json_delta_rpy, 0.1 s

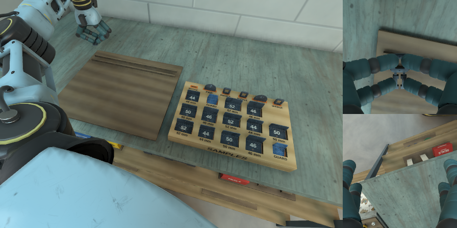R 332 -364 189, 0 -1 -100, 0 100 -1, 112, tips 19 -66 131, 19 66 131, -19 66 131, -19 -66 131. L 433 654 70, 0 -1 -100, 52 -85 1, 2, tips 18 9 107, 19 -9 107, -19 -12 109, -19 12 109. Base. Head 36 56. Camera 109 50 464, 45 32 -83, 59 -81 1

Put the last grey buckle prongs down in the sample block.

{"right": {"position": {"x": 0.2, "y": -2.6, "z": -1.0}, "rotation": {"roll": 0.2, "pitch": 0.0, "yaw": 0.0}}, "left": {"position": {"x": 0.1, "y": -2.0, "z": 2.1}, "rotation": {"roll": -0.3, "pitch": 0.0, "yaw": 0.0}, "grip": 0.01}, "base": {"forward": 2.4, "left": -19.6, "turn_left": 0.0}}
